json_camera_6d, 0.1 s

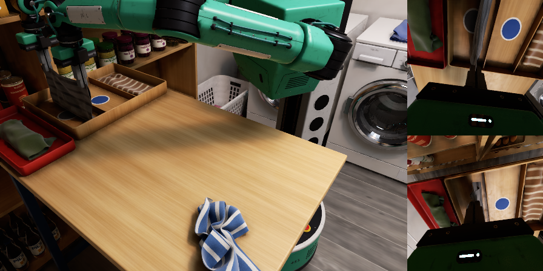R -531 -233 1024, 0 82 58, 61 -46 65, 2. L -372 -162 925, 1 81 58, 61 -47 64, 3. Base. Camera 551, -1 -81 -58
{"right": {"position": [-0.531, -0.233, 1.024], "rotation": [-0.792, -0.349, 0.500, 0.610, -0.459, 0.646], "gripper": 0.002}, "left": {"position": [-0.372, -0.162, 0.925], "rotation": [-0.794, -0.348, 0.499, 0.608, -0.468, 0.642], "gripper": 0.003}, "base": [0.000, 0.000, 0.000]}

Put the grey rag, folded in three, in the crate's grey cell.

{"right": {"position": [-0.540, -0.215, 1.023], "rotation": [-0.792, -0.349, 0.500, 0.610, -0.449, 0.653], "gripper": 0.000}, "left": {"position": [-0.381, -0.144, 0.925], "rotation": [-0.794, -0.349, 0.498, 0.608, -0.453, 0.652], "gripper": 0.005}, "base": [0.000, 0.000, 0.000]}
